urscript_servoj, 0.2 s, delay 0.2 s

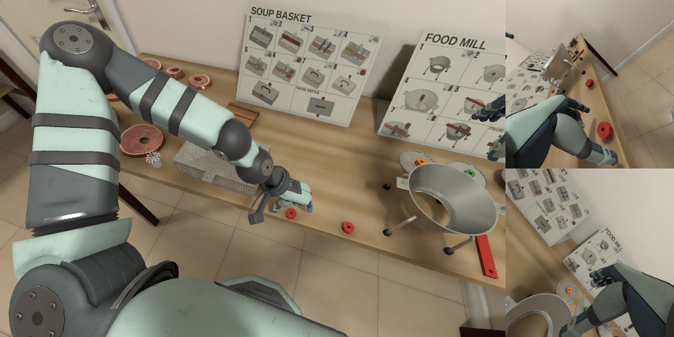R joints 170 36 23 107 44 -22 -30, 501 -287 258, 0 0 -100, 100 0 0, 81, tips 13 -10 103, 18 89 104, 3 89 105, -11 90 102. L joints 121 28 59 133 28 9 -60, 349 -4 39, 0 0 -100, -33 94 0, 51, tips 13 4 105, 13 -84 105, 5 -37 63, -9 -34 56. Torso joints 679. Base. Head 19 56. Camera 120 22 539, 52 18 -83, 33 -95 0
servoj([2.9717, 0.6198, 0.3931, 1.8656, 0.7754, -0.3921, -0.5281]) # right
rq_move(0) # right
set_thumb([0.013, -0.010, 0.103]) # right
set_index([0.018, 0.089, 0.104]) # right
set_middle([0.003, 0.089, 0.105]) # right
set_ring([-0.011, 0.090, 0.102]) # right
servoj([2.1143, 0.4920, 1.0226, 2.3232, 0.4932, 0.1522, -1.0547]) # left
rq_move(94) # left
set_thumb([0.013, 0.004, 0.105]) # left
set_index([0.013, -0.084, 0.105]) # left
set_middle([0.005, -0.037, 0.063]) # left
set_ring([-0.009, -0.034, 0.056]) # left
set_torso([0.679])
set_base([0.000, 0.000, 0.0000])
set_head([0.3319, 0.9851])

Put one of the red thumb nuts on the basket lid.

servoj([2.9732, 0.6202, 0.3930, 1.8667, 0.7758, -0.3921, -0.5279]) # right
servoj([2.0471, 0.4757, 0.9856, 2.3111, 0.4612, 0.2184, -1.1087]) # left
rq_move(161) # left
set_thumb([0.013, -0.010, 0.105]) # left
set_index([0.013, -0.070, 0.105]) # left
set_base([0.000, 0.000, 0.0002])
set_head([0.3333, 0.9855])
